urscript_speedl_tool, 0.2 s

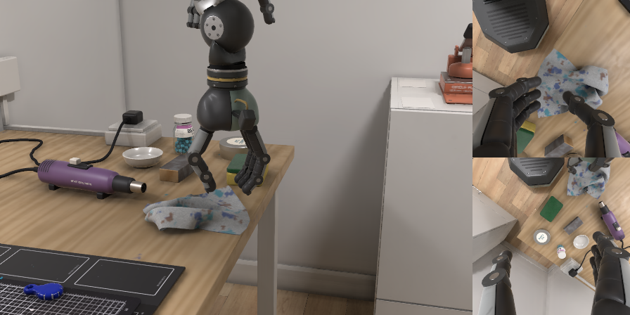R -4 76 1061, 0 100 0, -86 0 -50, 126, tips 0 -75 145, 23 74 147, 0 74 147, -23 74 147. L -15 305 834, -1 100 -1, -97 -1 -26, 35, tips 0 28 145, 23 -24 146, 0 -24 146, -23 -24 146. Camera 366, 0 31 95, 100 1 0

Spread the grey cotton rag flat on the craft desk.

speedl(in_tool([0.000, 0.000, 0.000, 0.00, 0.00, 0.00]), a=5) # right
rq_move(0) # right
set_thumb([0.000, 0.000, 0.000]) # right
set_index([0.000, 0.000, 0.000]) # right
set_middle([0.000, 0.000, 0.000]) # right
set_ring([0.000, 0.000, 0.000]) # right
speedl(in_tool([-0.002, 0.001, 0.026, 0.05, 0.02, 0.00]), a=5) # left
rq_move(182) # left
set_thumb([0.000, -0.005, -0.005]) # left
set_index([0.000, 0.000, 0.000]) # left
set_middle([0.000, 0.000, 0.000]) # left
set_ring([0.000, 0.000, 0.000]) # left
